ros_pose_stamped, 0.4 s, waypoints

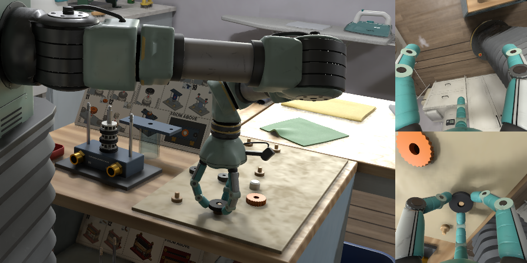R 353 -426 891, 0 0 -100, -92 38 0, 38, tips 0 -27 146, 24 14 147, -24 13 146. L 360 274 1176, 0 0 -100, 0 -100 0, 142, tips 0 82 147, 71 -41 147, -71 -41 147. Base. Camera -762 -519 1429, 94 12 -33, 15 -99 7
right_pose: {position: {x: 0.3533, y: -0.4262, z: 0.8913}, orientation: {x: -0.556, y: 0.831, z: 0.001, w: 0.001}}
right_gripper: {position: 0.0380}
right_thumb: {thumb_x: 0.0000, thumb_y: -0.0266, thumb_z: 0.1463}
right_index: {index_x: 0.0236, index_y: 0.0139, index_z: 0.1467}
right_middle: {middle_x: -0.0235, middle_y: 0.0132, middle_z: 0.1461}
left_pose: {position: {x: 0.3599, y: 0.2742, z: 1.1761}, orientation: {x: 1.000, y: 0.000, z: -0.001, w: 0.000}}
left_gripper: {position: 0.1421}
left_thumb: {thumb_x: 0.0000, thumb_y: 0.0820, thumb_z: 0.1466}
left_index: {index_x: 0.0711, index_y: -0.0410, index_z: 0.1465}
left_middle: {middle_x: -0.0711, middle_y: -0.0410, middle_z: 0.1465}
base: {forward: 0.0000, left: 0.0000, turn_left: 0.000}

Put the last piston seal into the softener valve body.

right_pose: {position: {x: 0.3519, y: -0.4259, z: 0.9015}, orientation: {x: -0.556, y: 0.831, z: 0.001, w: 0.001}}
right_gripper: {position: 0.0230}
right_thumb: {thumb_x: 0.0000, thumb_y: -0.0184, thumb_z: 0.1438}
right_index: {index_x: 0.0136, index_y: 0.0071, index_z: 0.1424}
right_middle: {middle_x: -0.0145, middle_y: 0.0082, middle_z: 0.1422}
left_pose: {position: {x: 0.3600, y: 0.2741, z: 1.1760}, orientation: {x: 1.000, y: 0.000, z: -0.001, w: 0.001}}
base: {forward: 0.0001, left: 0.0002, turn_left: 0.000}
